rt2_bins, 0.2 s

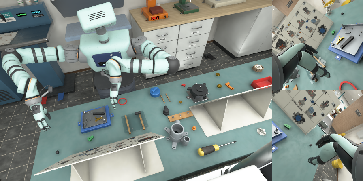R 565 -285 133, 0 0 -100, 98 20 0, 47, tips 13 9 104, 18 69 105, 4 69 105. L 465 45 112, 0 0 -100, -99 14 0, 51, tips 13 4 105, 13 -82 106, 5 -36 62. Base. Camera 973 164 738, -67 0 -74, 9 99 -8

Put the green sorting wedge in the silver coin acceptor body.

0 131 142 125 128 128 136 111 128 129 128 128 128 128 128 128 128 125 162 130 129 128 122 107 128 128 127 128 128 127 128 128 128 128 128 128
